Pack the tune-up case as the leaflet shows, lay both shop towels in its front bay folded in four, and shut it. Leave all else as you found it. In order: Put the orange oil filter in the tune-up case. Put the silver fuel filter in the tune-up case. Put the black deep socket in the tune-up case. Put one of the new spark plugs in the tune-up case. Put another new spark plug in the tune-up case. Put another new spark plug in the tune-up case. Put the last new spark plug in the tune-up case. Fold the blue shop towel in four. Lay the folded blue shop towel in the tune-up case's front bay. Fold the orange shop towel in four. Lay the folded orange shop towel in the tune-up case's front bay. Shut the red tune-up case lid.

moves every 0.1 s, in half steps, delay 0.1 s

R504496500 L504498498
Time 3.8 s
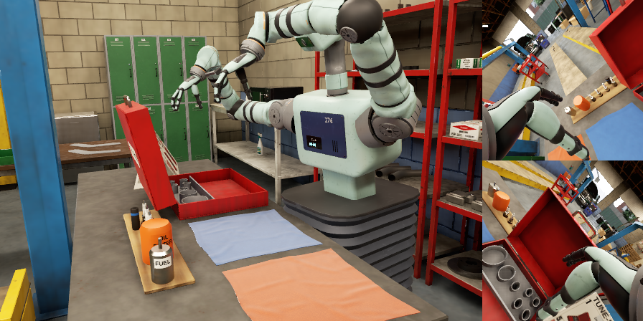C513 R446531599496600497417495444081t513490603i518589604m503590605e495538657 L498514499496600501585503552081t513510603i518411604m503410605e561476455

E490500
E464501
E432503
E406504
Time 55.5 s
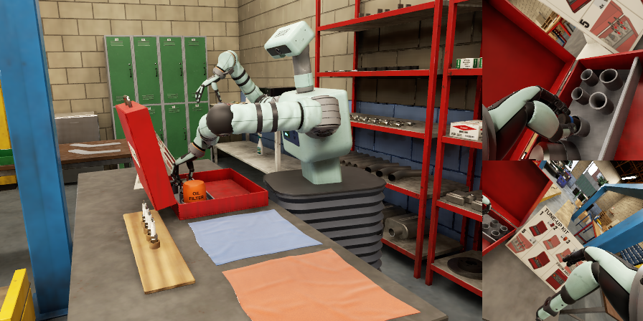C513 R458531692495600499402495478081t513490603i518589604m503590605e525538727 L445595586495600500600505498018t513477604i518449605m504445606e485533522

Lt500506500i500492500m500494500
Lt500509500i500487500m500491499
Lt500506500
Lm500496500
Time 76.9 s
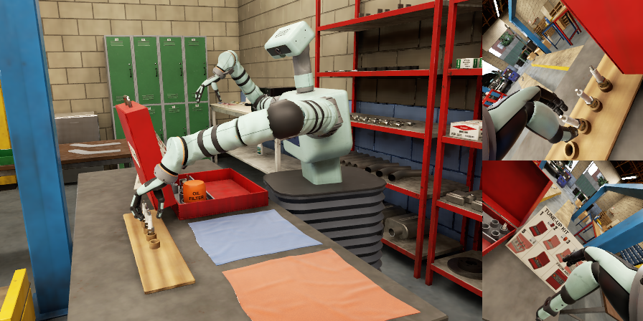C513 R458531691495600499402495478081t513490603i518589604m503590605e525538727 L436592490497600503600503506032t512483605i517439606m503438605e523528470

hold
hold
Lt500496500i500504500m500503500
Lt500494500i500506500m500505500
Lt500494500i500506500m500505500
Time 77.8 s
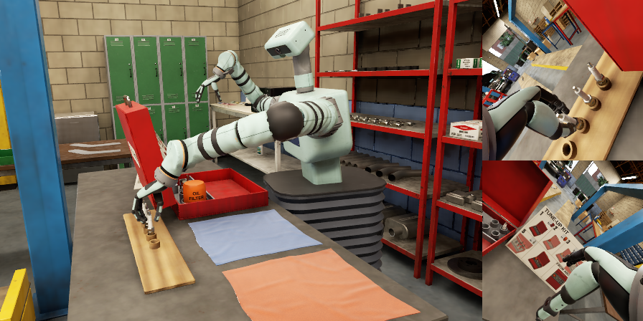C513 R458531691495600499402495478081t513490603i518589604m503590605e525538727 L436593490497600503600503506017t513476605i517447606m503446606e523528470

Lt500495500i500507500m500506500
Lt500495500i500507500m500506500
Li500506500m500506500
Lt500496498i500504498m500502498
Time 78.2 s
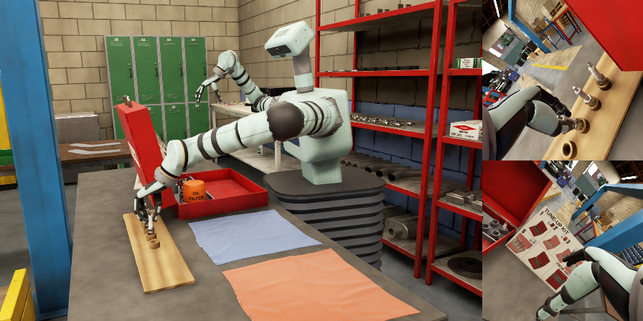C513 R458531691495600499402495478081t513490603i518589604m503590605e525538727 L436593490497600503600503506006t513472605i517454606m503452606e523528470

Lt501491497i500505498m500502498
Lt501485495i500506497m500503497
Lt501487495
Lt501487496i499507497m501506498
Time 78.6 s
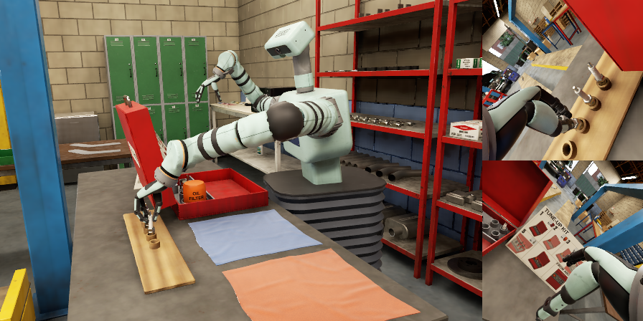C513 R458531691495600499402495478081t513490603i518589604m503590605e525538727 L436594490497600503600503506003t513470604i518456605m503452606e523528470

Lt500490496m501508496
Lt500491497m501509496
Li499503499
hold
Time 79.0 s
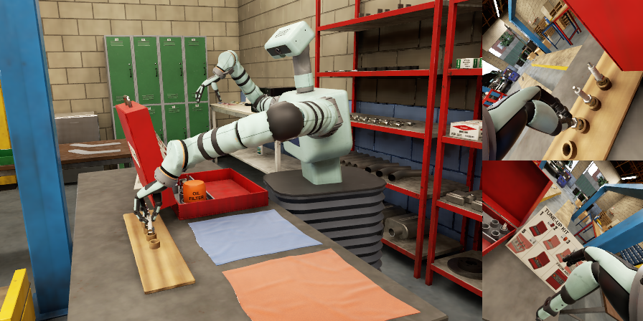C513 R458531691495600499402495478081t513490603i518589604m503590605e525538727 L436593490497600503600503506000t513467604i518459604m503451606e523528470

Lt500493497i500502499
Lt499495498i500501499
L503496499i500501500
L503488499t499494498m501507497
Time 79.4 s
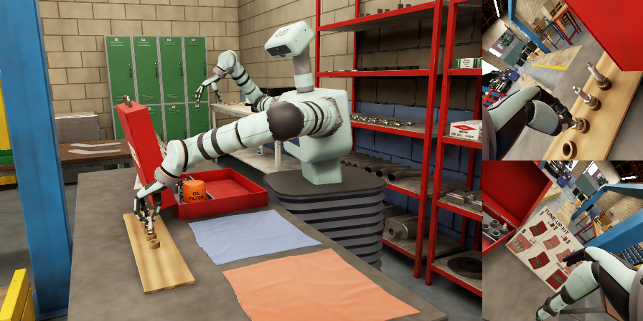C513 R458531691495600499402495478081t513490603i518589604m503590605e525538727 L436593490497600503600503506000t513468604i518459604m503452606e523528470

L502478501t499493498
L502470501
L504468500
L508464501
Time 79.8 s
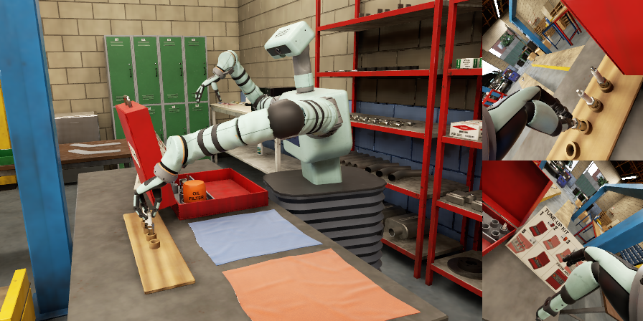C513 R458531691495600499402495478081t513490603i518589604m503590605e525538727 L436590490497600503600503506000t513468604i518459605m503452606e524527470

L512458507
L524454514500502500500t499492498m501508496
L538450522501504498500
L550450531501504498500t499491497i500501499m501509496
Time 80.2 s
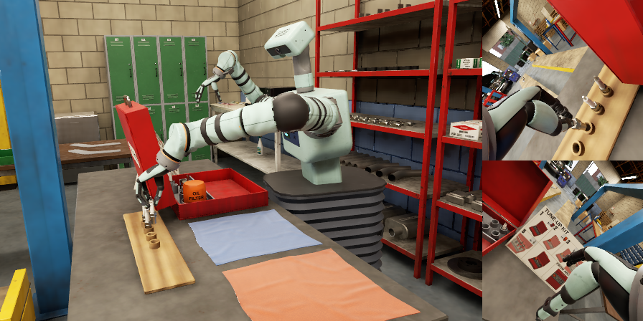C513 R458531691495600499402495478081t513490603i518589604m503590605e525538727 L439581492496600502600503505000t513468604i518459605m503452606e527523469

L555454540500506500500t499490496i500502499m500509495
L556460553500506500500
L553464565501508498500e513474501
L547470574501508498500m501510495
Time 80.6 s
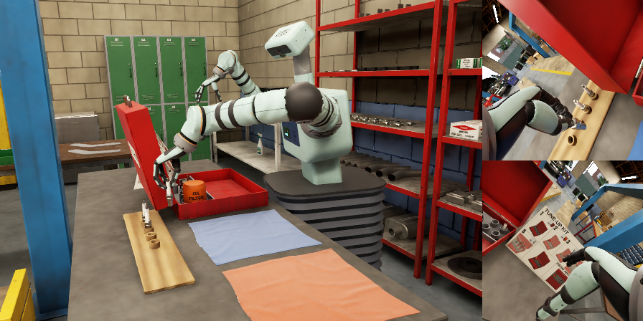C513 R458531691495600499402495478081t513490603i518589604m503590605e525538727 L450572501496600502600504501000t513468604i518459604m503452606e534517467

L541476578501508498500
L537480583501510498500
L531480587501510498500
L521484586500510500500
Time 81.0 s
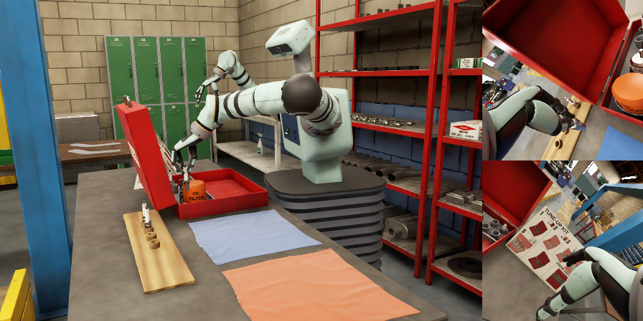C513 R458531691495600499402495478081t513490603i518589604m503590605e525537727 L459566518497600503600503494000t513468604i518459604m503452606e532513468

L511488589502510501500
L502492590503510499500
L493494590501512498500e430492549
L485494589500512500500e431488556
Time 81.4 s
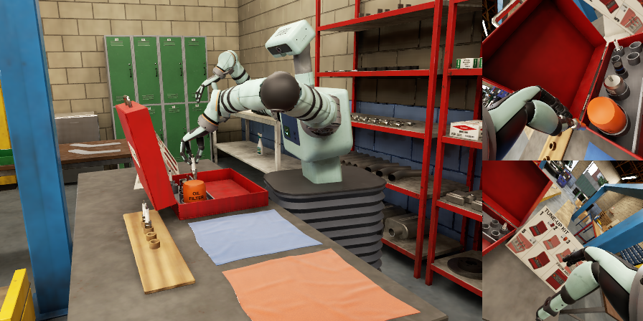C513 R458531691495600499402495478081t513490603i518589604m503590605e525537727 L461564538498600503599503487000t513468604i518459604m503452606e520512475

L481496587501510503500
L481496587502510501500
L481496587502510501500
L481496587502508501500
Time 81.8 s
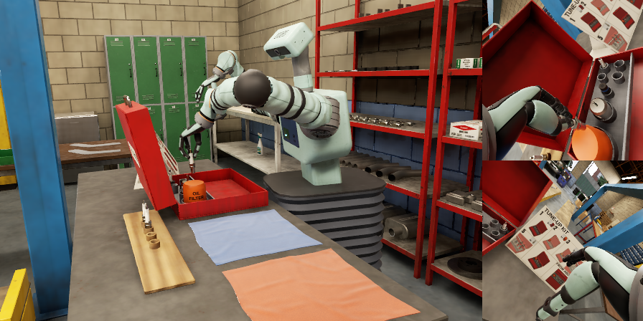C513 R458531692495600499402495478081t513490603i518589604m503590605e525538727 L456564558498600503598502479000t513468604i518459604m503452606e505510489

L479494589502508501500
L479496587501508503500
L480500585501508503500
L480502585502506501500
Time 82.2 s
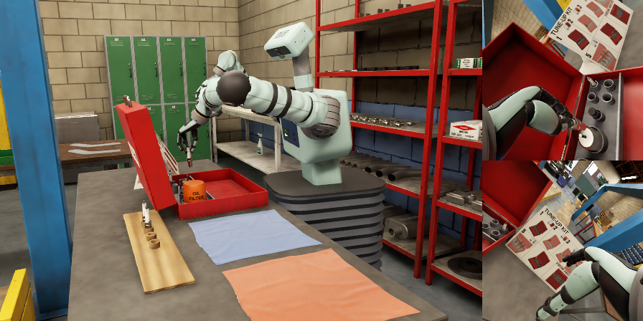C513 R458531692495600499402495478081t513490603i518589604m503590605e525538727 L451564578499600503596502473000t513468604i518459604m503452606e494510506

L479502587502506501500
L480504580t497491497i500501500
L480508570501502503500
L479512556501502503500
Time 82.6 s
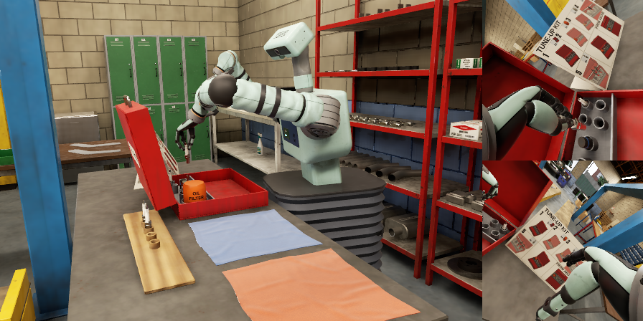C513 R458531692495600499402495478081t513490603i518589604m503590605e525538727 L446565597499600503595502469000t513468604i518459604m503452606e488512524

L478518547
L479524539
L483530532
L487532521
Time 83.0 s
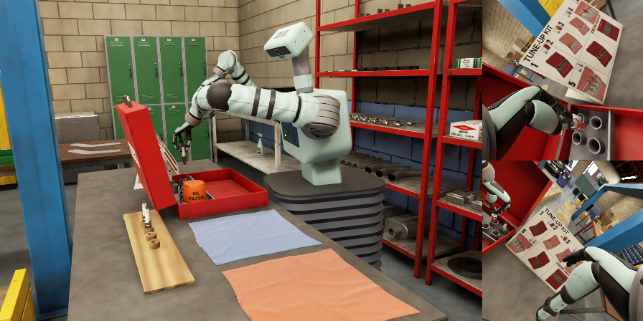C513 R458531692495600499402495478081t513490603i518589604m503590605e525538727 L441570609499600503595502468000t513468604i518459605m503452606e485517536

L494532508
L500530500
L500528496
L502526496
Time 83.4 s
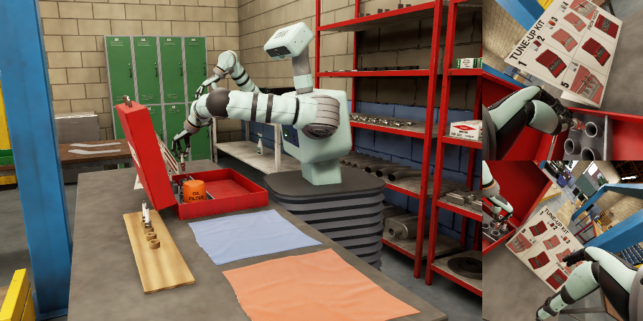C513 R458531692495600499402495478081t513490603i518589604m503590605e525538727 L439577613498600503595503468000t513468604i518459605m503452606e484523540

L503520499
hold
hold
L503496497
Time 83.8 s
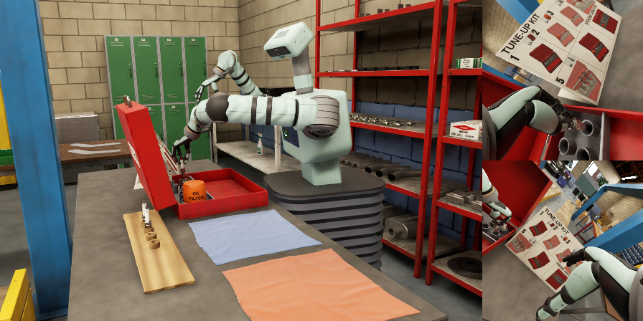C513 R458531692495600499402495478081t513490603i518589604m503590605e525538727 L439582613498600503595503468000t513468604i518459605m503452606e484526540

hold
L503498499
L504502502497500503500
L506506502494500504500
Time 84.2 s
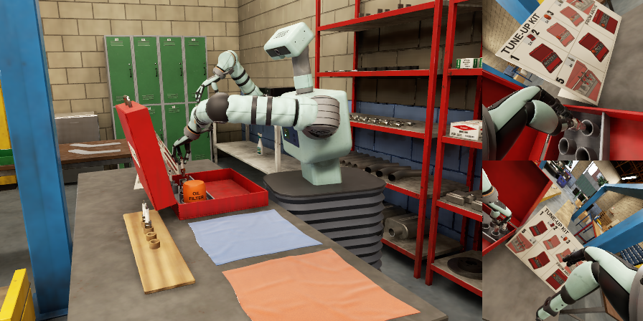C513 R458531691495600499402495478081t513490603i518589604m503590605e525538727 L439582613498600503595503468000t513468604i518459605m503452606e484526540

L506508502494500504500
L504510502
L503514499497500501500
L503516497
